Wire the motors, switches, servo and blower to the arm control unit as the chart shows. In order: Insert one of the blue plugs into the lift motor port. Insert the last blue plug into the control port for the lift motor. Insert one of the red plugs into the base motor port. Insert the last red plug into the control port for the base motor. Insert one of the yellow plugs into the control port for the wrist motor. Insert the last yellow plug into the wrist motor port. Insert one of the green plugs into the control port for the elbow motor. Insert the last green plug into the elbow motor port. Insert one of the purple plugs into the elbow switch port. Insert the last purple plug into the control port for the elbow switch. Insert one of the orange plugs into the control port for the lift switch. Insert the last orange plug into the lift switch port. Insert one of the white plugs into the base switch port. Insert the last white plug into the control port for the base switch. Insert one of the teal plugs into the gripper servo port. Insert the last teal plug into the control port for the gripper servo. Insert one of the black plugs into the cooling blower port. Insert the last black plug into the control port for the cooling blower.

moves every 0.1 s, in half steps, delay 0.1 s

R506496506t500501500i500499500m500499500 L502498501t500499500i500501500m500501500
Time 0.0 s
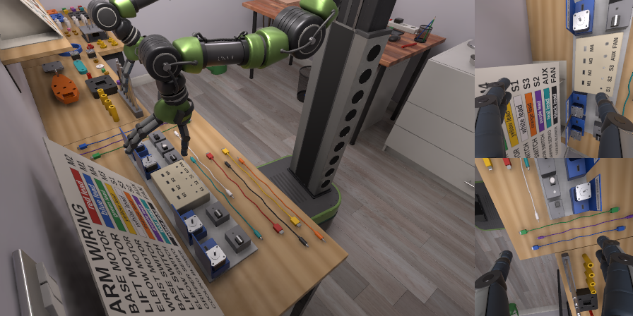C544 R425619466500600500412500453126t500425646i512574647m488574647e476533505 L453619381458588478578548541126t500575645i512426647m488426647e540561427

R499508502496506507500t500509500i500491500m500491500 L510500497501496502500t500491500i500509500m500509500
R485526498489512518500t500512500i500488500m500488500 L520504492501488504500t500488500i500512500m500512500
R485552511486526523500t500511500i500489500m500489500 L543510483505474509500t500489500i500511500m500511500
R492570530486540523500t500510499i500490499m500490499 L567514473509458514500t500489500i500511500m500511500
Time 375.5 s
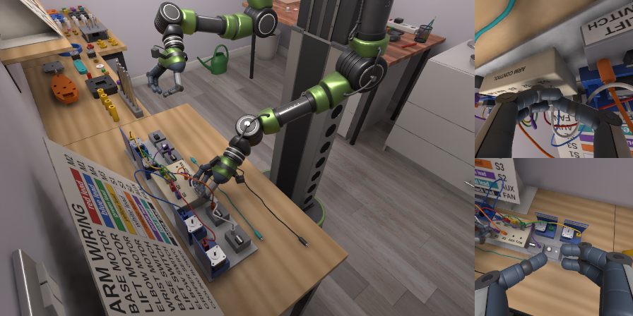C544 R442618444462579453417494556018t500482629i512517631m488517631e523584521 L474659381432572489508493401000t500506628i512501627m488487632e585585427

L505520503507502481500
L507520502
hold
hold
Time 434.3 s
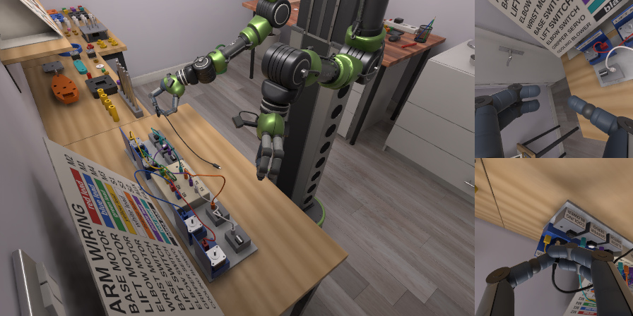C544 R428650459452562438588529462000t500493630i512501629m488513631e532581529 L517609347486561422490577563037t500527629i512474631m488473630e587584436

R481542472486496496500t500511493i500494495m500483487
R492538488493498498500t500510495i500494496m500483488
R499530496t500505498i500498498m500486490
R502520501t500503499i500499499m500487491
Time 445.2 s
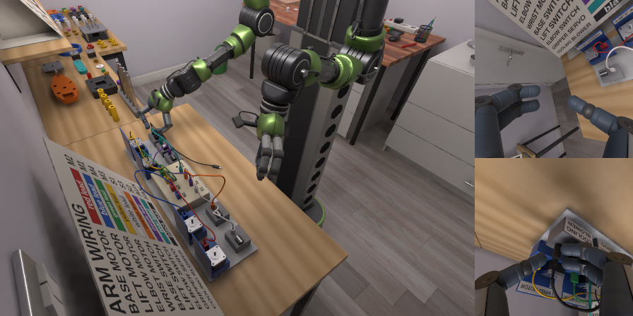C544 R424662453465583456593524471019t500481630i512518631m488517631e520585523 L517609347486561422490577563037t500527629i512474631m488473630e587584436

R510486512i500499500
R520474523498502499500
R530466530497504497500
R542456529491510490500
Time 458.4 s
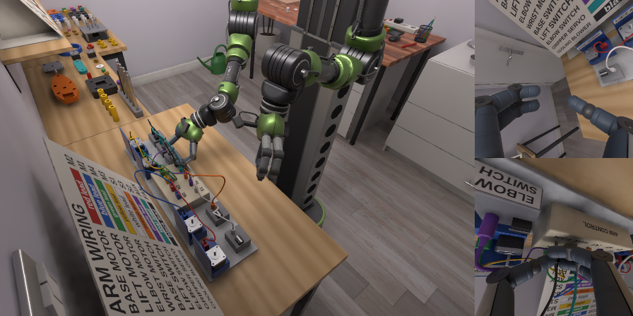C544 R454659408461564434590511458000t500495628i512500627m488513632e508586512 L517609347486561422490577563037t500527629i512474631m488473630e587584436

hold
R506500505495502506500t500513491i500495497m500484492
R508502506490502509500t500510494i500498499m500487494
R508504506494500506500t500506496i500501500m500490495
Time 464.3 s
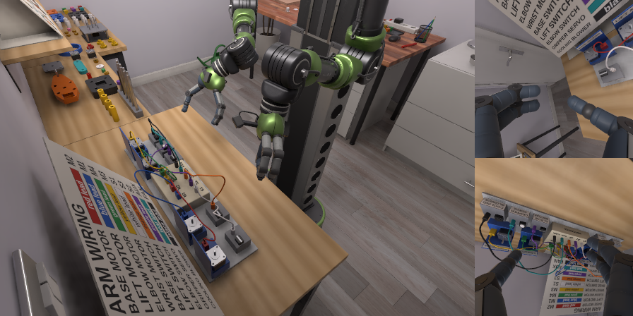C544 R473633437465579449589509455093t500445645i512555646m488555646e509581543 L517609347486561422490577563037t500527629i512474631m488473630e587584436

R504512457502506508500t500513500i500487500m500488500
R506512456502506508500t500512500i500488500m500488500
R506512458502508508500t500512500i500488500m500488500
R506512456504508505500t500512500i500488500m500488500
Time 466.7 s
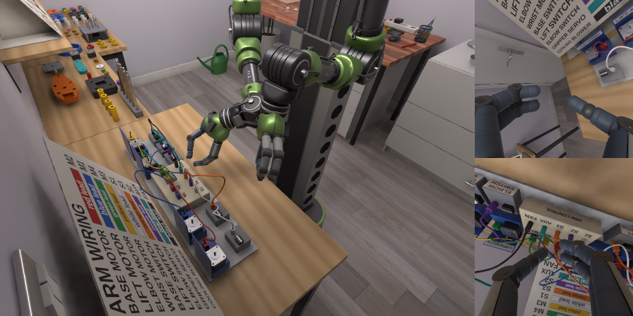C544 R471647401444574463576529442017t500482646i512517647m488517647e510584493 L517609347486561422490577563037t500527629i512474631m488473630e587584436

R491510492
R489512493
R489510493
R490510495
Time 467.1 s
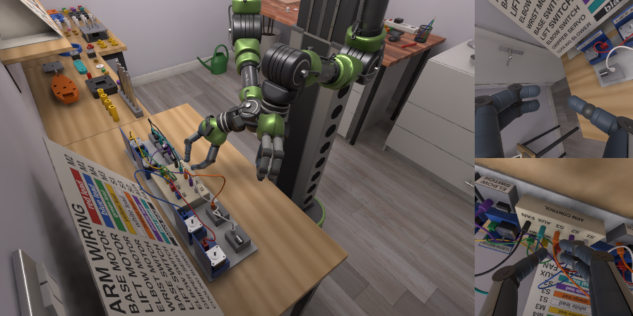C544 R469649399444574463576529442017t500482646i512517647m488517647e510583490 L517609347486561422490577563037t500527629i512474631m488473630e587584436

hold
hold
R501500502
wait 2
R495506497
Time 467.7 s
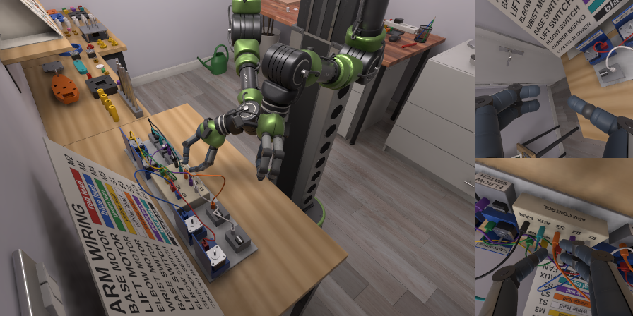C544 R468650398444574463576529442017t500482646i512517647m488517647e510583489 L517609347486561422490577563037t500527629i512474631m488473630e587584437

R488516495
R485522492
R485522492502500499500
hold
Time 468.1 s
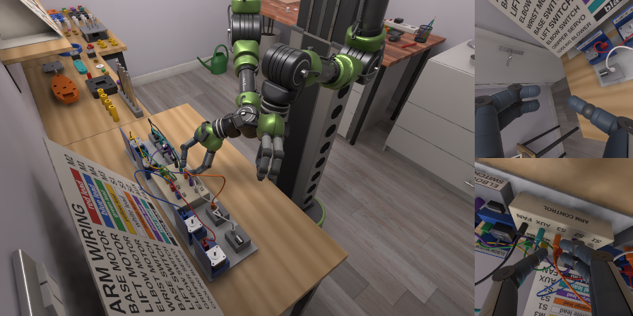C544 R466653397444574463576529442017t500482646i512517647m488517647e509582486 L517609347486561422490577563037t500527629i512474631m488473630e587584436

hold
R499500502
Rt500504500i500495500m500495500
Rt500505500
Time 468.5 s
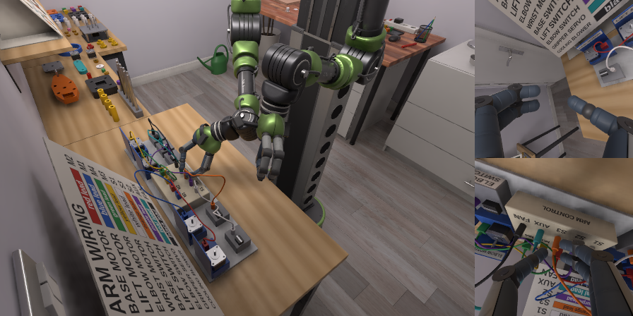C544 R465654397444575464576529442014t500484646i512515647m488515647e509582485 L517609347486561422490577563037t500527629i512474631m488473630e587584437

Rt500505500i500494500m500495500
Rt500505500i500494500m500494500
Rt500505500i500494500m500494500
Rt500505500i500499500m500494500
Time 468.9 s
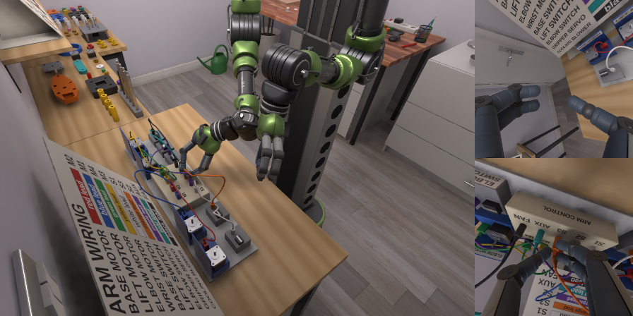C544 R465654396444575464576529442004t500489646i512511647m488509647e509582485 L517609347486561422490577563037t500527629i512474631m488473630e587584436

Rt500505500i500500499m500494500
Rt500500499m500494500
Rt500505498i500494498m500496498
R501504502t500516492i500486495m500488494
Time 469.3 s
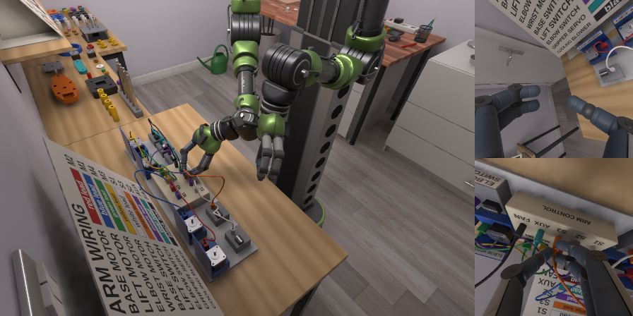C544 R465654397444575464576529442001t500490646i512511647m488505648e509582485 L517609347486561422490577563037t500527629i512474631m488473630e587584436

R501506502t500521489i500482493m500485491
R501510502t500522488i500480492m500483491
R499512504t500524486i500479490m500482490
R497514505t500525485i500477489m500480489
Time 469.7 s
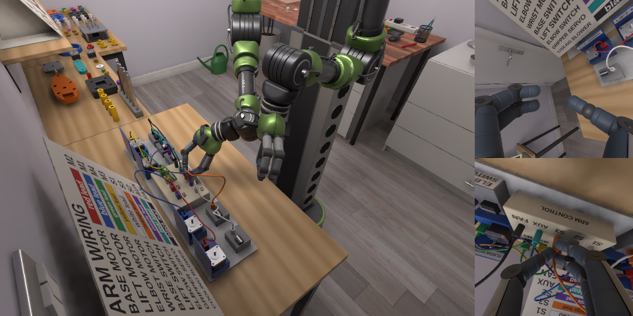C544 R466655396444574463576529442000t500493645i512510647m488504646e509581484 L517609347486561422490577563037t500527629i512474631m488473630e587584436

R495516506
R495518504
R495520504
hold
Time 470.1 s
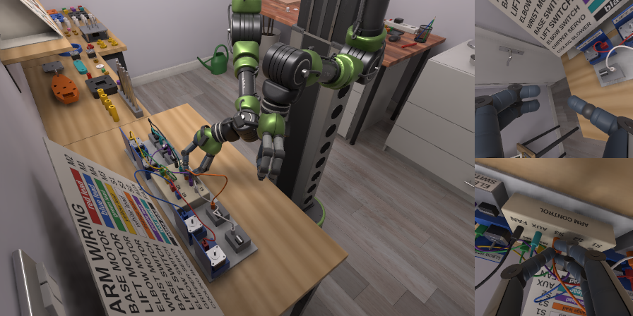C544 R466655396444574463576528442000t500494644i512509646m488504646e509581484 L517609348486561422490577563037t500527629i512474631m488473630e587584436

hold
hold
R497506503
R499498504
R499496504t500516491i500485493m500488493
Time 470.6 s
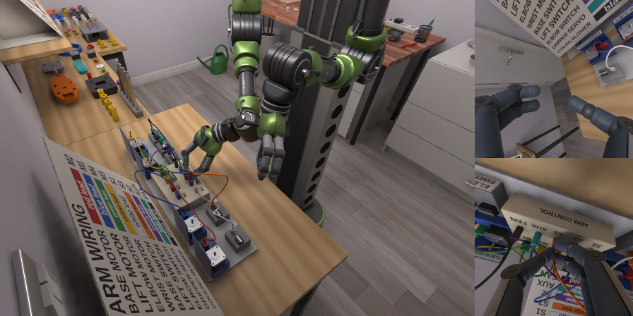C544 R466655396444575463576528442000t500494644i512509647m488504646e509581484 L517609347486561422490577563037t500527629i512474631m488473630e587584436

Rt500501498i500498498m500501498
Rt500489501i500507500m500511500
Rt500487502i500508500m500512500
Rt500487502i500509500m500512500
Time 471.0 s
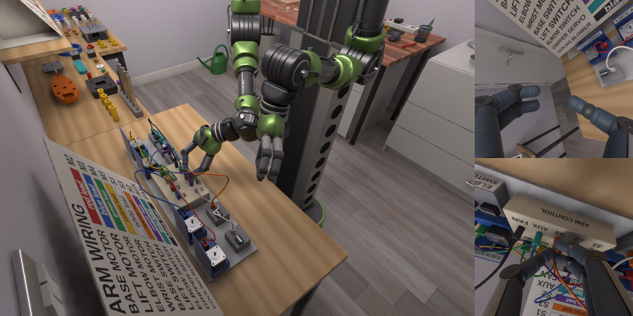C544 R466655397444575464576529442004t500489644i512511646m488510646e509581485 L517609347486561422490577563037t500527629i512474631m488473630e587584436

Rt500494501i500505500m500506500
Rt500499500i500501500m500502500
R501498502m500500501
R504490505t500501500
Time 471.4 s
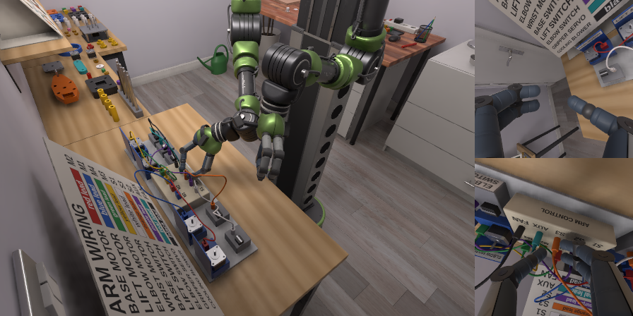C544 R466655397444575464576529442019t500481645i512517646m488517646e509581485 L517609347486561422490577563037t500527629i512474631m488473630e587584436

R509482510m500499501
R518468518m500499500
R527458525
R536450537
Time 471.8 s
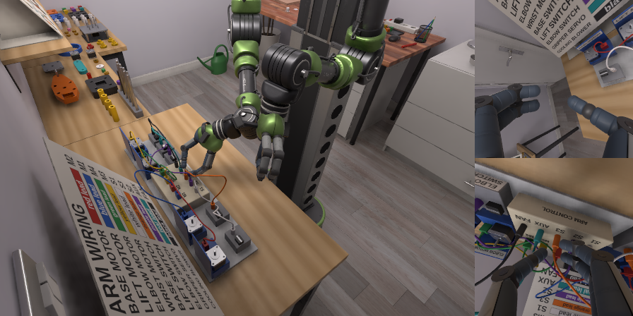C544 R469650399444575464576529442018t500482645i512517646m488517647e510583489 L517609347486561422490577563037t500527629i512474631m488473630e587584437

R540446548t500496500i500504500m500504500
R536446569t500487500i500513500m500513500
R526448584t500482500i500518500m500518500
R516452600
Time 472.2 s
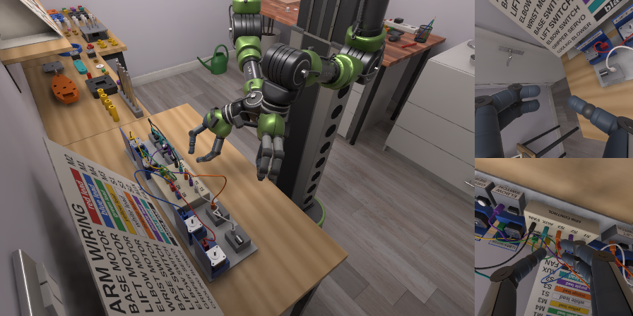C544 R475642407444575464576529442032t500475646i512523647m488523647e510585503 L517609347486561422490577563037t500527629i512474631m488473630e587584436

R511454605
R511456610
R509458606
R509464589
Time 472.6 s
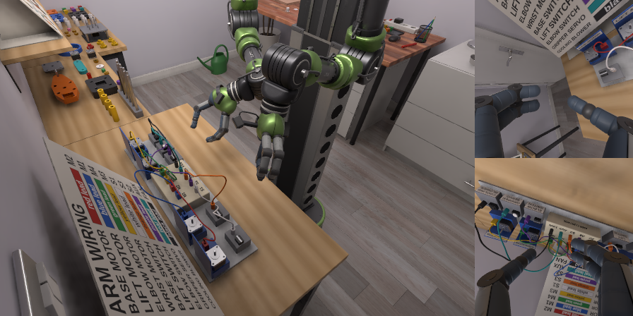C544 R477634426444575463577529442054t500464645i512535647m488535647e507585522 L517609347486561422490577563037t500527629i512474631m488473630e587584436

R506472567
R503484539
hold
hold
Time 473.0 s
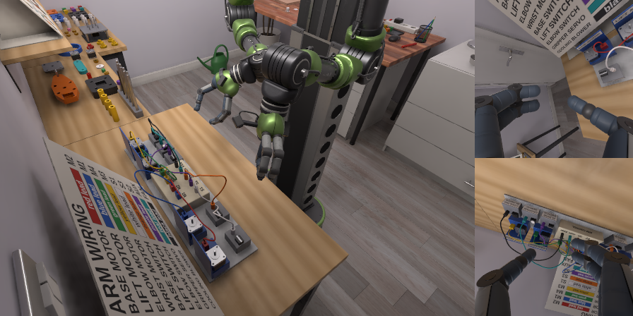C544 R478629437444575463576529442055t500463645i512535647m488535647e505584531 L517609348486561422490577563037t500527629i512474631m488473630e587584436

hold
hold
hold
R501498502
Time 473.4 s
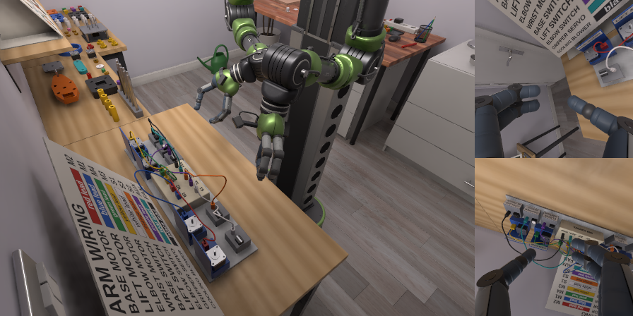C544 R478629437444575464576529442055t500463645i512535647m488535647e505584530 L517609347486561422490577563037t500527629i512474631m488473630e587584436

hold
hold
hold
hold
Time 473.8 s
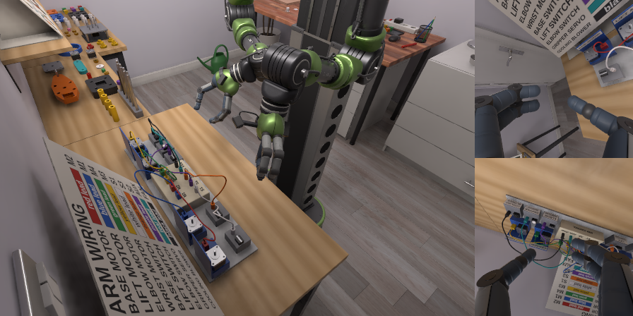C544 R478629437444575464576529442055t500463645i512535647m488535647e505584530 L517609347486561422490577563037t500527629i512474631m488473630e587584436

hold
hold
hold
hold
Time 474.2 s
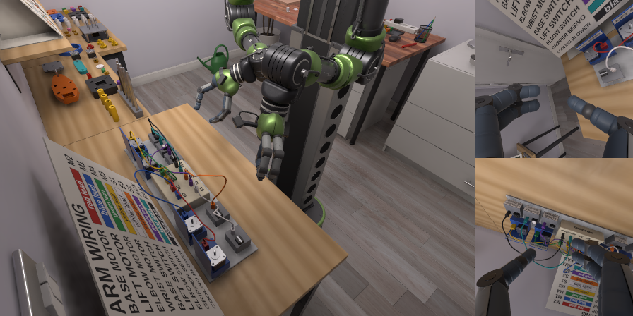C544 R478629437444575464576529442055t500463645i512535647m488535647e505584530 L517609347486561422490577563037t500527629i512474631m488473630e587584436

done
